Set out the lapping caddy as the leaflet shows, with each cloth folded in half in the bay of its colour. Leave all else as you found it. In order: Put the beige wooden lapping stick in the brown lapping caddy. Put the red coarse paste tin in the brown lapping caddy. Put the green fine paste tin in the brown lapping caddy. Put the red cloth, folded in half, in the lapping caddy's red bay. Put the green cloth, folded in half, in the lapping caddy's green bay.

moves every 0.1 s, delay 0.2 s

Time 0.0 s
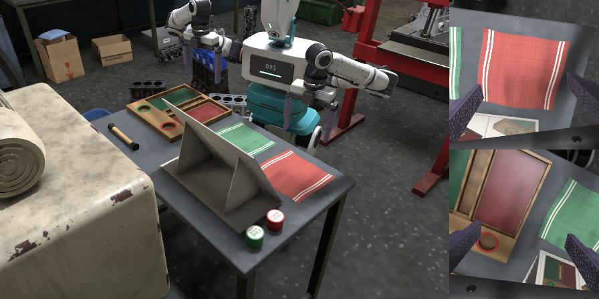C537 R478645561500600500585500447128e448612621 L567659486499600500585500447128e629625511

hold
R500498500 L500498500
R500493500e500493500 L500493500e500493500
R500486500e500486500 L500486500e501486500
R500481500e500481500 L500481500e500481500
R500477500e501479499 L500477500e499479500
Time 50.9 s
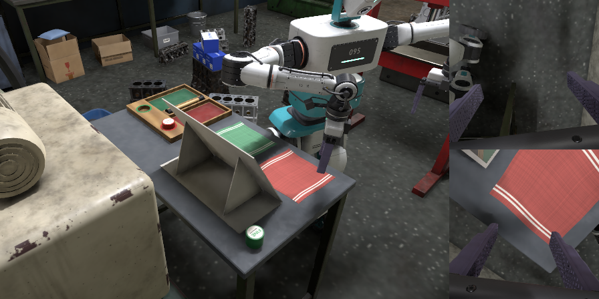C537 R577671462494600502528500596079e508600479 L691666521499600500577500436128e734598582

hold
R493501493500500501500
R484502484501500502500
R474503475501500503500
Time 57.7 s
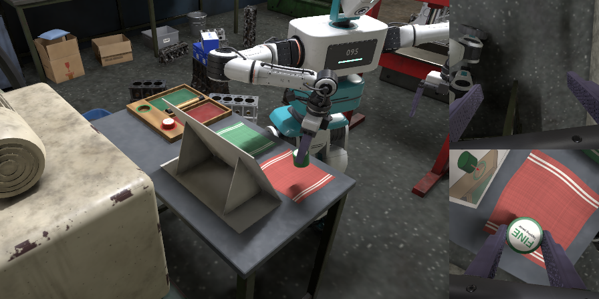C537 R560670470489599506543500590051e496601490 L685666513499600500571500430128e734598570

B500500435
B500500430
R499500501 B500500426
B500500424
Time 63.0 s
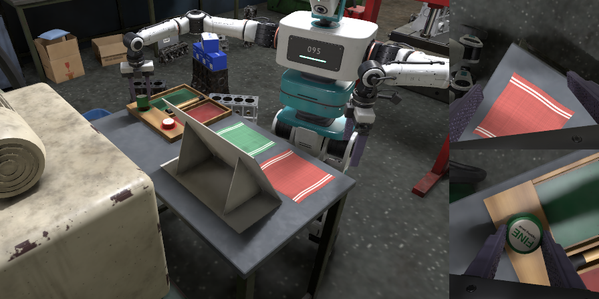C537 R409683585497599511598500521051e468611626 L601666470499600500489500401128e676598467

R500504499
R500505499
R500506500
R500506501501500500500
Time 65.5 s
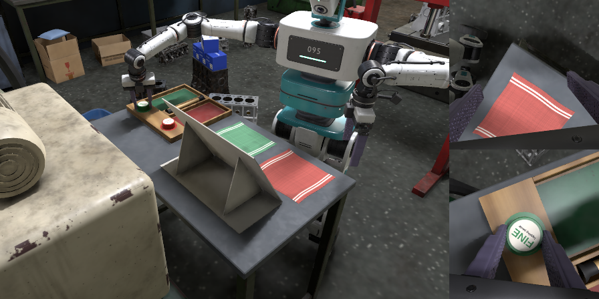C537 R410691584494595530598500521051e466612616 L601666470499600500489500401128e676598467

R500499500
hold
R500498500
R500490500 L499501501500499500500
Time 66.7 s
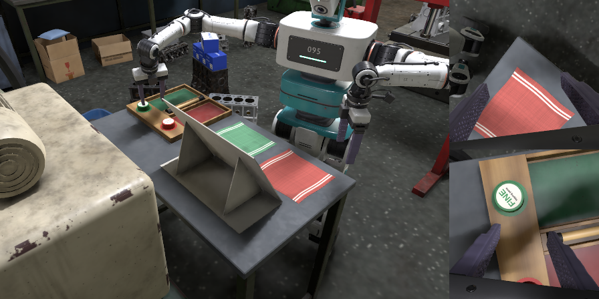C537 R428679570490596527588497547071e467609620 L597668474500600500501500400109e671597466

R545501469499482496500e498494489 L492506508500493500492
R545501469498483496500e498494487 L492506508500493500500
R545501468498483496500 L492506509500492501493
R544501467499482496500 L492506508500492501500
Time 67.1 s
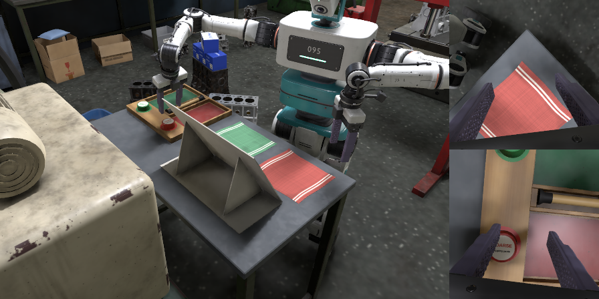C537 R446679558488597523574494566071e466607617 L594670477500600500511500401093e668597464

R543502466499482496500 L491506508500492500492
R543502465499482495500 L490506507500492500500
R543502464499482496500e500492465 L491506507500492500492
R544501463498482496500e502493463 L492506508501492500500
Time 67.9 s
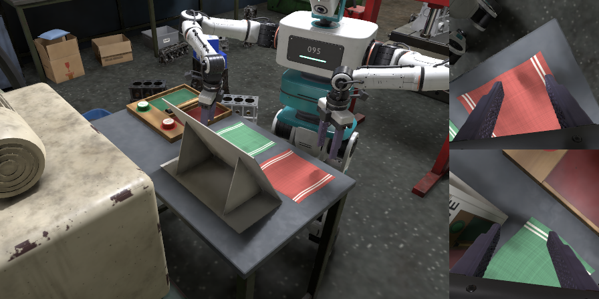C537 R485680527488598513527491596071e466602590 L586676484499600500536500407063e657596462

R539501461498482496494e514501460 L491506509500492500492
R538502460498482496500e517502460 L491506508500492500500
R537503460498482497494 L492506508500492500493
R537501461498482497500 L492506508500492501500
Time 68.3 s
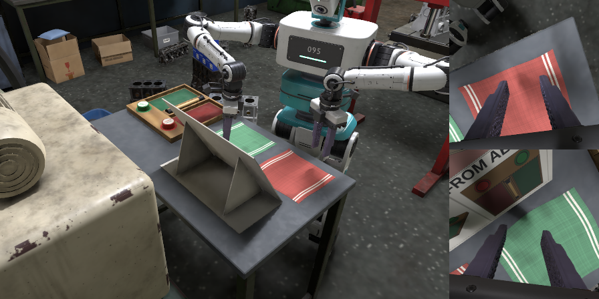C537 R503680510491599508498492600052e472601571 L582678488500600500547500412047e651596461

R536501461498482496494 L492507508500493501493e488498500
R536502460498482496500 L493510507500494500500
R537503460498482497493 L493511506500494500495
R537502459498482497500e533506467 L494511506501494500500
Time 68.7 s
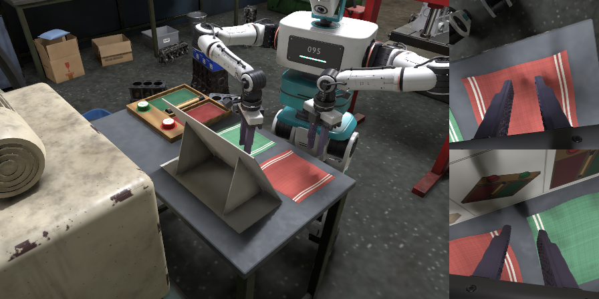C537 R519681492494600505470494595040e482603554 L579682492500600499557500418033e645596460

R537503460498483497495e536505469 L496511505501495500500
R536507462498484497500e536511473 L497510503500497501500
R531513468498486497500e532514479 L498510501
R518517481498491499500 L499509501
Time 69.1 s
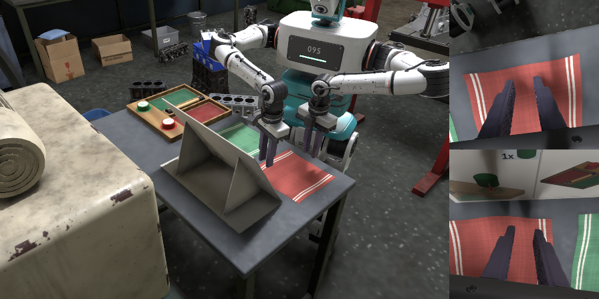C537 R537683474498600502445497584028e497606538 L576687494500600500563500423028e640598460

R506518492 L500507502500500500500
R499511498 L500504501
R499503500499500499500
R499500500 L500500500
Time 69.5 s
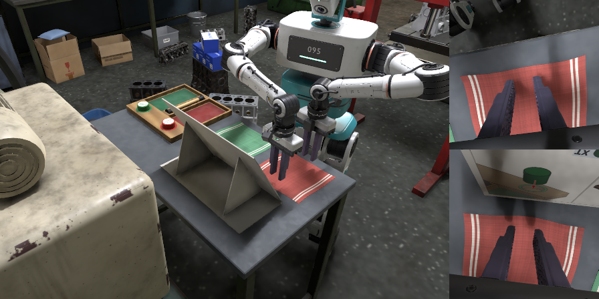C537 R544690467500600501436499577028e508612532 L576690494499600500564500423028e638600460

hold
hold
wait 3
R500502501 L500502500
R500510501500499501500 L500509501500499500500
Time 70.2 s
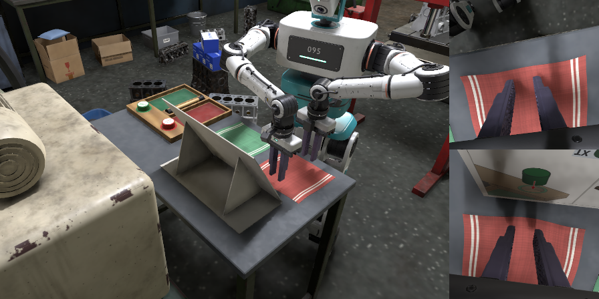C537 R543690467501600500436500577028e507613532 L576690494499600500564500423028e638600460

R500518501 L500517501
R501521501 L499519500
R500519500 L499516501
R500512500 L500510501
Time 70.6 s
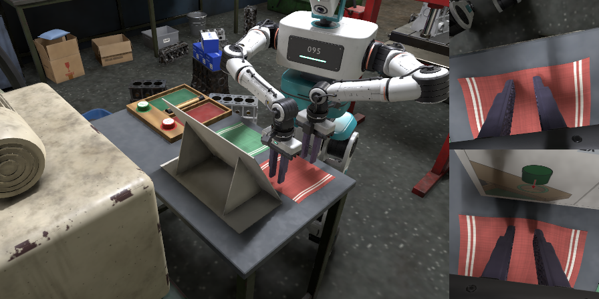C537 R544694468500600500435500576028e507615532 L576694495499600500564500423028e637602459

R500506500500499500496 L501505500500500500496
R500504501500499500494 L500503499500499500500
R500504500500499499490 L500504499500499500490
R500504500500500499500
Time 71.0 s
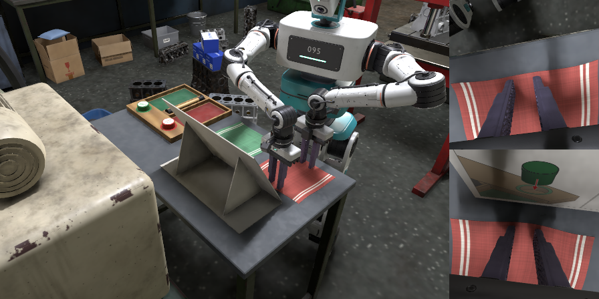C537 R543699468500600500435500576028e507618532 L576699495499600500564500424028e636605459

R500504500501501500491 L500503499500500500490
R500504501501500500500 L501503499500500500491
R500504501500499500495 L501503499500500500491
R500504501500500500495 L501503500500500499495
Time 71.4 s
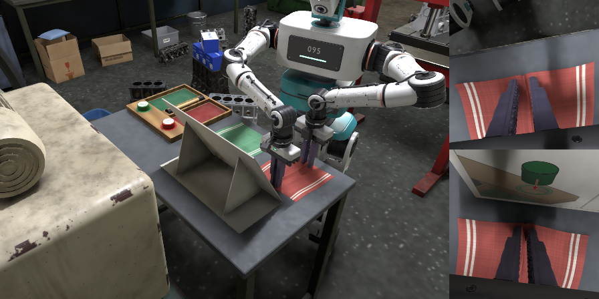C537 R543699467500600500435500576009e508618532 L575699495499600500565500424017e636605459

hold
L500503500500500500500
hold
hold
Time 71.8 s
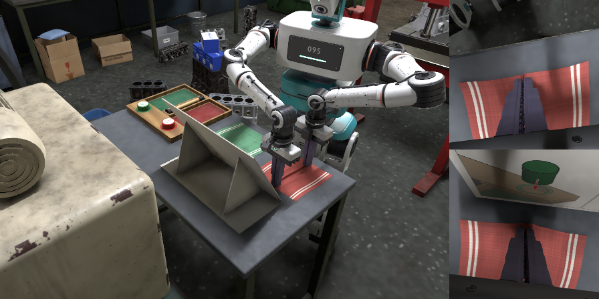C537 R544699468500600500435500576002e507618532 L576699495499600500565500424002e636605459

R500495500 L501494500
R500485500 L501483500
R500470500 L500469500
R500459501 L499459501
R499455501500501500500e499476501 L500455501
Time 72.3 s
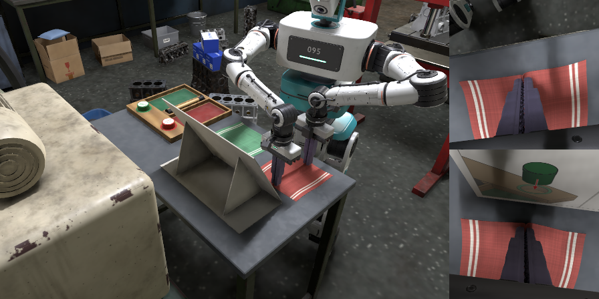C537 R544695468500600500435500576002e507615532 L576694495499600500565500424002e638601459

R498456501501502500500e499475504 L501456500500502500500
R493461505501507500500e495478506 L499461497500507500500
R488468509500513500500e489481509 L497469494500513499500
R484480511500516500500 L496481492500516499500
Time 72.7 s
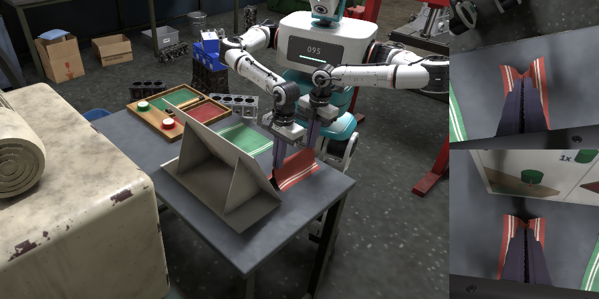C537 R543675468500600500437500578002e505604534 L576674495499600499563500422002e642592461

R483491512501517499500 L496491491500517499500
R484496513501518499500 L496495490500518499500
R485496514500518500500 L494495490500518500500e499500500
R486495515500518500500 L493495491500518500500e498499500
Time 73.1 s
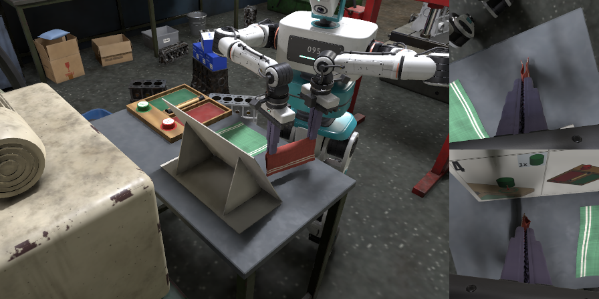C537 R537668473500600500455500589002e499601538 L574667492499600500545500410002e643591462

R486495515501517500500 L493495490500518500500e497501500
R487496515501517500500 L492496489500517500500e496502500
R488496515501518500500 L491495489500517500500
R489495515501518500500 L490495489499518500500
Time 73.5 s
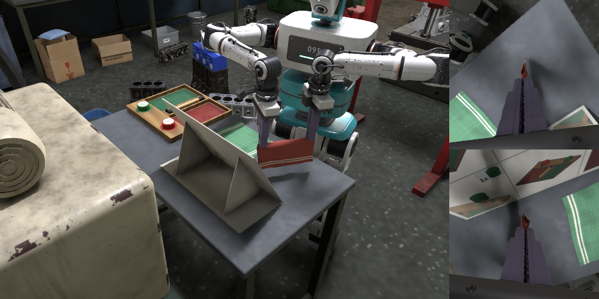C537 R530665479501600500482500598002e492599544 L572664487500600500518500402002e642592462

R490494515500518500500 L489495489499518500500
R491495515500518500500e490491514 L488496489500518500500
R492495515501518500500 L487496490500518500500
R493496515501517500500 L486496490500518500500
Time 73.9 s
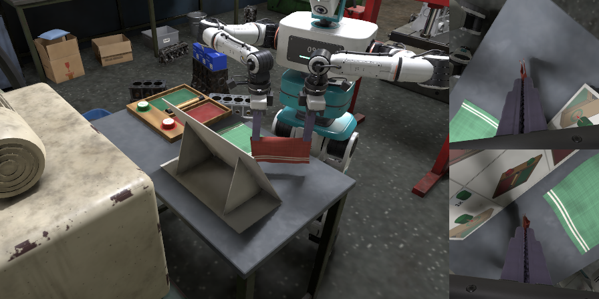C537 R525663486501600500510500600002e486598550 L567662482500600500490500400002e639593461

R494496514501517500500 L486496490500517500500
R495496514501517500500 L486496491499517500500
R496496513500516500500 L486496492499516500500
R497497509500512500500 L488497495500512500500
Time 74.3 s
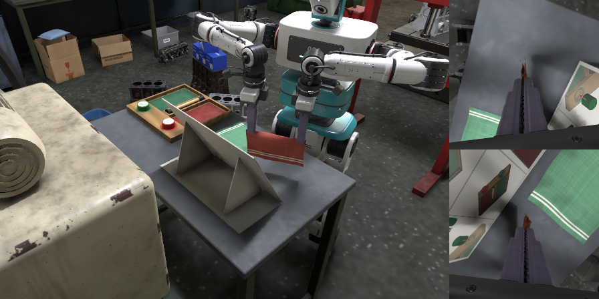C537 R522661493501600500540500592002e481594558 L560660477500600501460501408002e632594462

R498498505501508500500 L492498497500508500500
R499499503 L496499498500504501500
L499500499
R500500500500500500500
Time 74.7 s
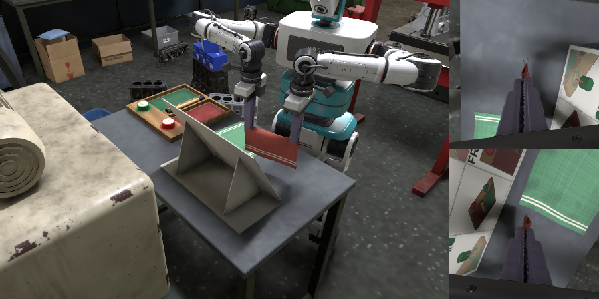C537 R520660496501600500554500584002e480594560 L556659475501600501446501416002e629595462

hold
hold
hold
hold
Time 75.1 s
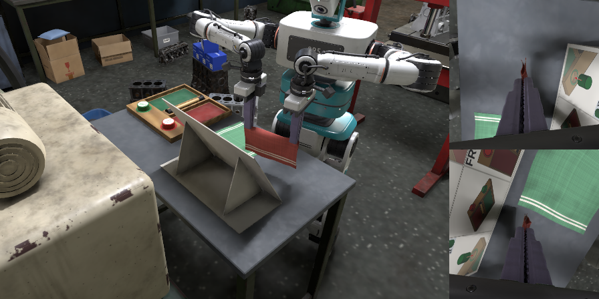C537 R520660497501600500554499584002e480593560 L556659475500600501445501416002e629595462

hold
B500500499
B500500493
B500500483
B500500472
R499500501 L499500501 B500500462
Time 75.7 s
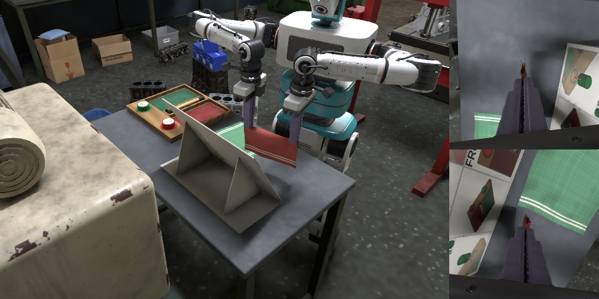C537 R520660497501600500555499583002e480594561 L555659475500600501445501417002e628595462

L499500501 B500500453
Le499497501 B500500445
B500500438
B500500432
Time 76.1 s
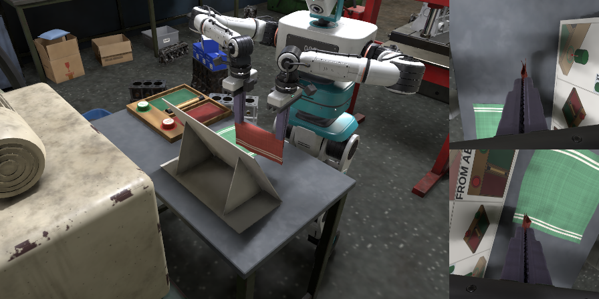C537 R511660507501600500564499577002e478594575 L543659481500600501436501423002e615595459

R499500501 L499500501 B500500428
R499500501500501500500 B500500425
B500500423
B500500423
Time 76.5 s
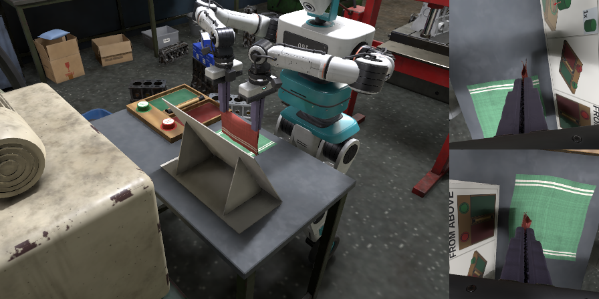C537 R498660527501600500579499562002e480593600 L524659494500600501421501439002e589594459

B500500425
B500500429
B500500433
B500500439
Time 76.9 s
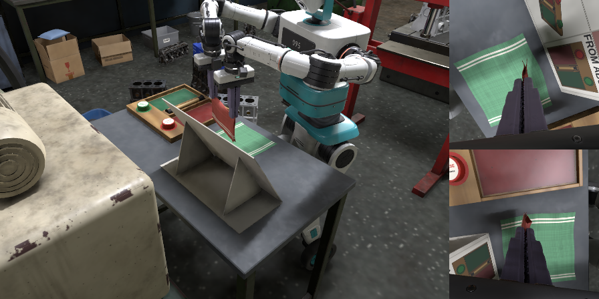C537 R487660556501600500593499538002e491594634 L504659518501600501408501462002e555594467

L500500499 B500500446
R501500499 B500500454
B500500463
R500500499 L501500499 B500500472
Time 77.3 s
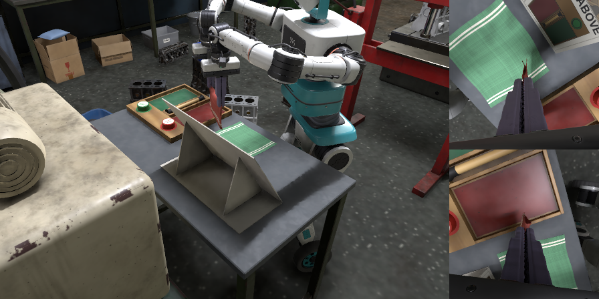C537 R485660575501600499598499522002e500594648 L495659534501600500403501477002e540594474

B500500483
R500500499500499500500 L500500499 B500500493
hold
hold
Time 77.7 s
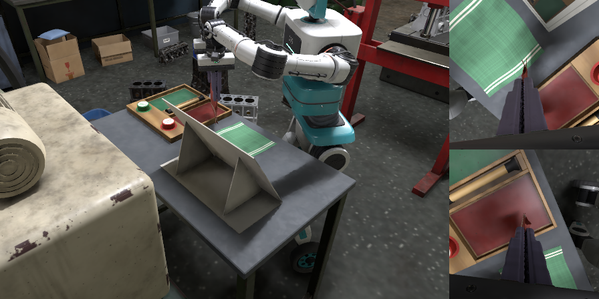C537 R485660585501600499599499513002e507594657 L492659544501600500401501487002e530594480

hold
hold
R499500503501503502500 L495500503501503502500
R498499505501506503500 L489501505501506503500
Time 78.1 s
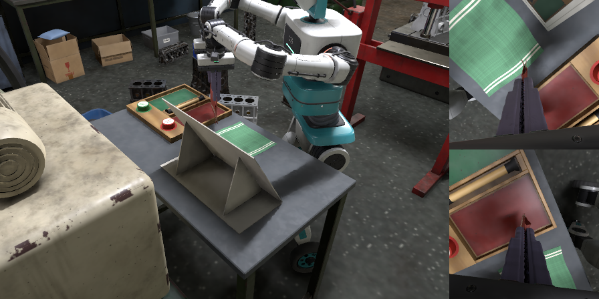C537 R485660585501600499599499514002e507594657 L492659543500600501401501486002e530594479

R496498509502509505500 L483501508502509505500
R494498512503512507500 L477502512503512507500
R494498513503514508500 L473503514503514509500
R494499513504514509500 L472503516503514510500
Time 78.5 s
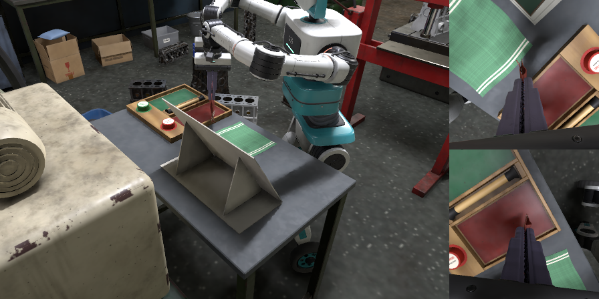C537 R484659588494600502600506503002e508592658 L486659546495600503400495497002e530595481

R494499513504514509500 L471502518503514509500
R494499513504515509500 L471502518504515509500
R494499513503515509500 L472501518504515510500e496505506
R494499512503515509500e503491498 L472500518504515510500e496504507
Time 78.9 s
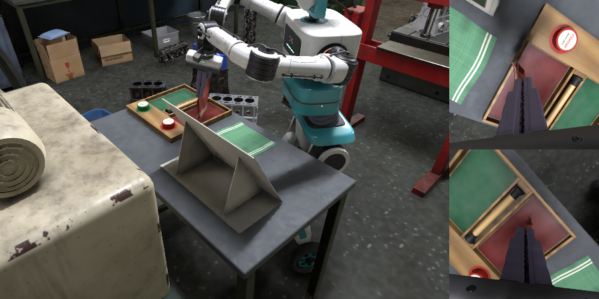C537 R481659593482598510596520482002e509589660 L473661553483598510404481519002e527598484

R494500512504515509500e502491495 L472499520504515510500
R494500511504514508500e500494493 L473499520504515509500
R493501510504514508500e499495491 L474498520503514509500
R492501509504515509500 L474498521503514510500
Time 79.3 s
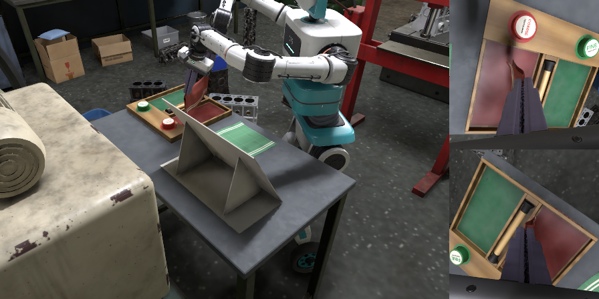C537 R479659599472594520586534462002e510586659 L460661562473594521414467539002e524601488

R492501509503515509500 L474498521504515510500
R493502508503514509500 L475499521504515509500
R495507505503513508500 L480504518503513508500
R498514502503511507500 L487509513503511507500
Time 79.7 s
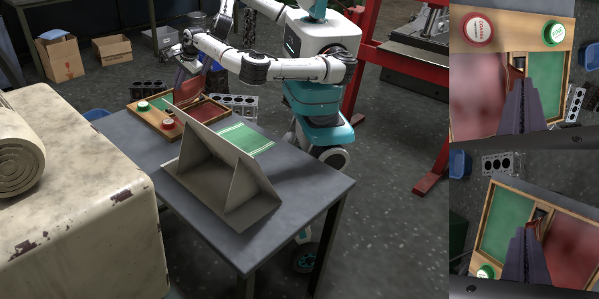C537 R475659603465587534567549444002e509584653 L447660572466588534433452557002e521607495

R504521496502507504500 L498518502502506505500
R509526491 L507525492501502502500
R513526488 L512526487
R514524486e495509483 L513524485e508508479
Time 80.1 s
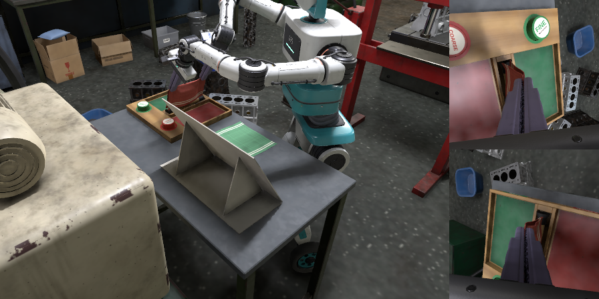C537 R476668602463584540557554439002e506588646 L446668574464584540443446562002e521613492

R515521485e496508481 L514522484
R515519485e496510482 L515521483500500500500
R515520484e496511481 L516520484
R514520484e497511480 L515519485
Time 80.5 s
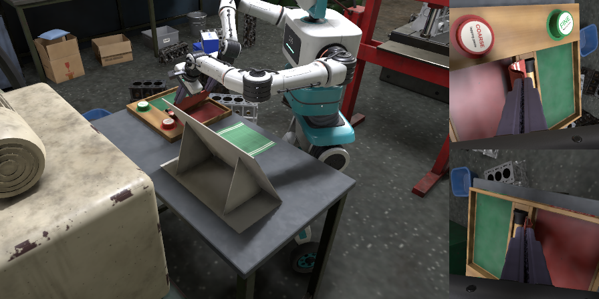C537 R482677596463584540557555439002e505591640 L451677568464584540443446562002e524616485

R514520483 L515519484
R514519483 L515519484
R514518483 L515519484
R514517484 L514517485
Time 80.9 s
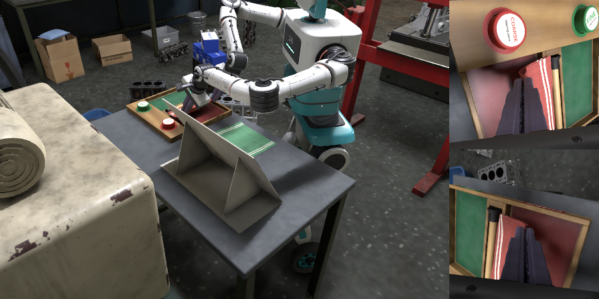C537 R488686589463584540557554439002e503597630 L458685561464584540443446562002e529620477

R511514487 L511514487
R508511491499500500514 L508510491500500500514
R505506496 L505504496
R502501499500500500500 L502501499
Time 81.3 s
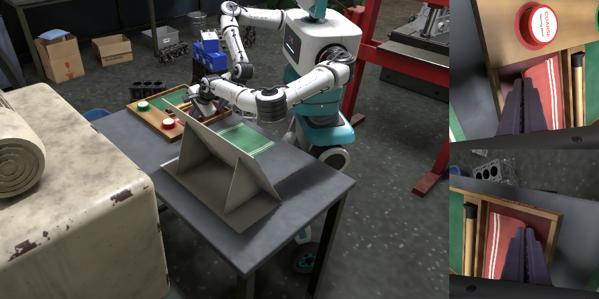C537 R494693582463584540557554439002e504603621 L464693554464584540443446562002e534624469

hold
hold
hold
R503493497 L503493497
R506486493 L506485493
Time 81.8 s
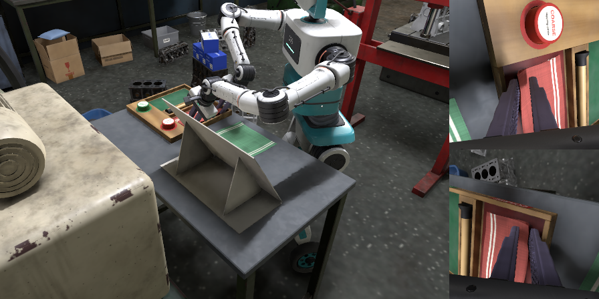C537 R495694582463584540557554439016e504603620 L464693554464584540443446562016e535624469

R508480491500499500500 L508480490500499499500
R508477492500498499500 L509479488499498498500
R504477495498494496500 L510480488498494496500
R500479500498490494500e500484519 L510483490498490494500
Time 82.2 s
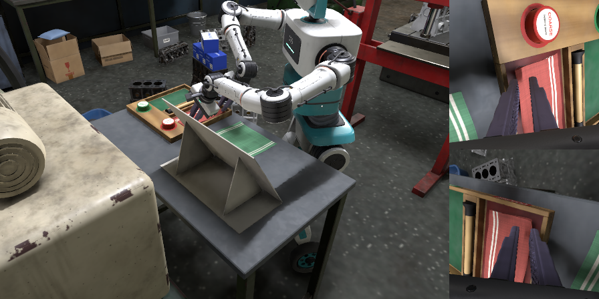C537 R497688580463584540558554439016e504601619 L467687551464584540443446562016e537621466

R496482504497487492500e500485526 L509487492497487492500
R493485505497486491504e501493517 L510490493497486491504e495484506
R493486506497486491500 L510490494497486491500
R493486506496485491500 L510489494496485491500
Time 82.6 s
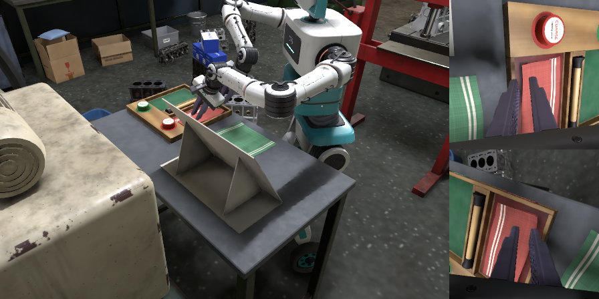C537 R497679579465588532570547446016e505594627 L471680546466588532430453554016e538616464

R493487506496485491500 L511488496496485491500
R492488506497486491500 L512488496496486491500
R492488505497486492500 L513488496497486491500
R492487503497486492508 L513488496497485491508
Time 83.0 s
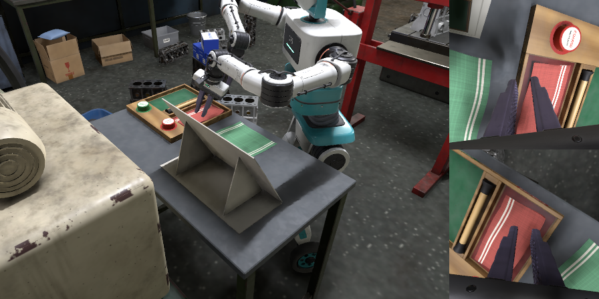C537 R494672582472594520586533462020e504592641 L476675544472594521414466538020e536609468

R492488503497485491500 L513487497497486491500
R491488503497485491500 L512486498496486491500
R491488502497486492500 L513486499496486491500
R492489502497486492500 L513485500497486491500
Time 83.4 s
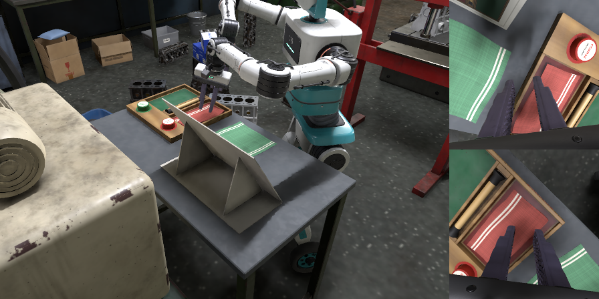C537 R490666584484598509597518485028e506594653 L483668542483598510403482516028e532603473

R492490501497486492500 L513486500497486492500e496487511
R493491501498487492500 L512487500497487492500e496487512
R495493500498490494500 L509490501498490494500
R497495500498494497500 L506493501498494496500
